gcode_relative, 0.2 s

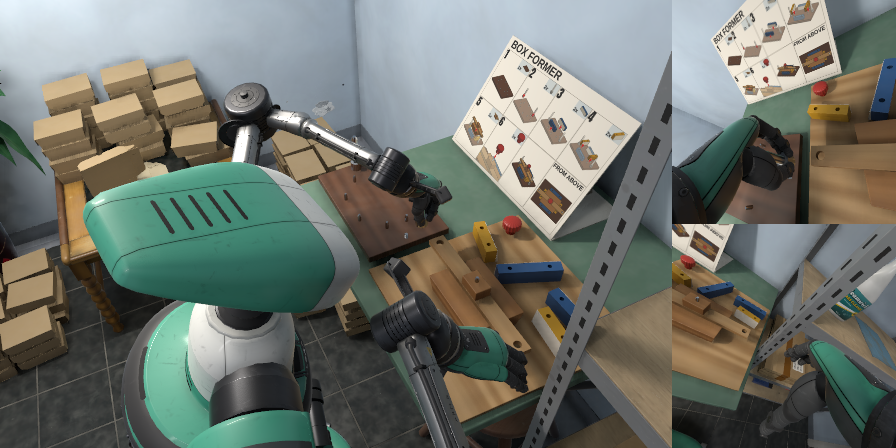R 381 -104 1006, 0 0 -100, 100 0 0, 96, tips 15 -12 123, 21 106 124, 4 106 125, -13 107 122, -28 104 102. L 451 313 909, 1 -1 -100, -76 -65 1, 11, tips 15 -34 123, 22 -53 123, 7 -67 126, -11 -43 56, -22 -42 51. Base. Camera 165 -477 1743, 9 70 -71, 98 -20 -8

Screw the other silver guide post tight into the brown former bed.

T2 G91 G1 X-14.8 Y17.7 Z-9.9 A0.0 B0.3 C9.4 S0.0
T2 M100 (thumb) -0.3 2.2 1.2
T2 M100 (middle) 0.0 -3.0 1.2
